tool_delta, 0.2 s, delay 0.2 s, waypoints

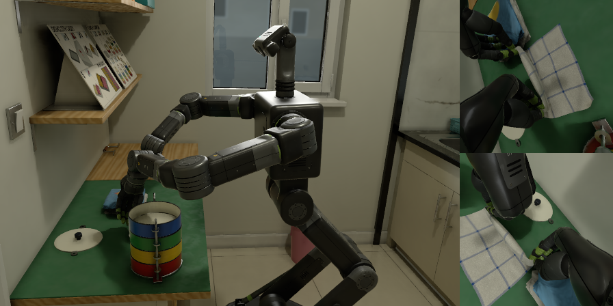R -329 637 1328, 13 99 -7, -83 7 -55, 0, tips 12 52 119, 21 54 126, 4 58 127, -12 47 122, -28 50 109. L -309 637 1181, -8 88 -46, 37 -41 -83, 0, tips 14 -39 125, 21 -51 126, 3 -47 125, -13 -47 121, -28 -49 110. Base. Camera 700, 1 31 95, 100 -3 0

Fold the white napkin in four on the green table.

R505489503499501500500t507518490i499481491m500488494r500500500l500501500 L508501503500499501501t505470485i498519491m501507496r500500500l500500500 B500500500
